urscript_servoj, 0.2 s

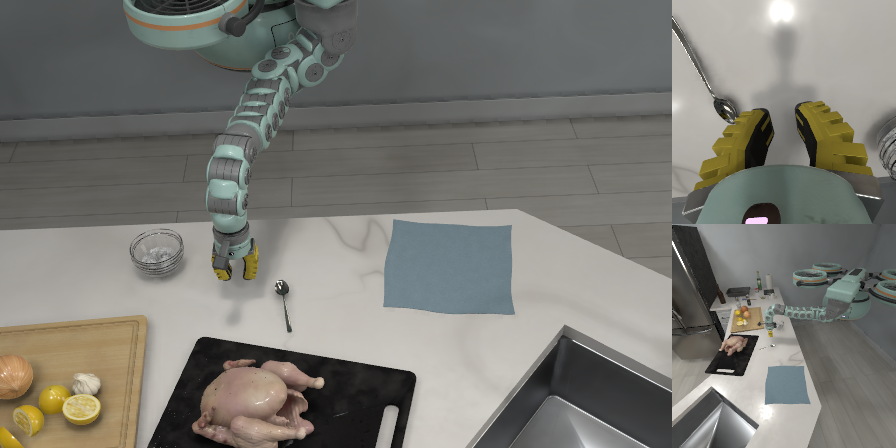R joints 107 28 -25 4 -6 -34 -12, 410 -445 73, 0 -1 -100, -72 -70 1, 24. Torso joints 660. Camera 1414 -1152 1279, -53 52 -67, 72 69 -3
servoj([1.8696, 0.4809, -0.4434, 0.0781, -0.1060, -0.5963, -0.2138])
rq_move(185)
set_torso([0.660])

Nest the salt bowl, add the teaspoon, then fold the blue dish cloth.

servoj([1.8770, 0.5039, -0.4772, 0.0336, -0.0527, -0.5530, -0.1750])
rq_move(189)
set_torso([0.663])
